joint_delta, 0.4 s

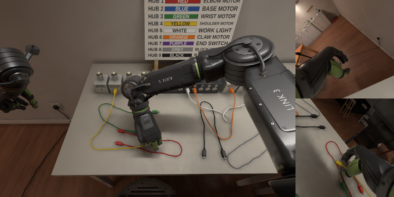R joints 93 4 -115 92 -56 86 56, 304 -16 37, 1 -3 -100, -92 -40 0, 22, tips 15 28 124, 24 65 125, 6 65 125, -10 41 66, -21 39 59. L joints 123 71 -130 121 -112 103 -44, 384 428 144, 3 0 -100, -1 -100 0, 22, tips 15 -28 125, 24 -65 126, 7 -66 126, -10 -41 66, -21 -40 59. Torso joints 389. Base. Head 0 52. Camera 97 3 551, 62 0 -79, 0 -100 0

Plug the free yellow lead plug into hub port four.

R480501485489482489488501t500500500i500500500m500501501r500500500l501500500 L500500500500500500500501t500500500i500499500m500500500r500500499l500500500 B500500500
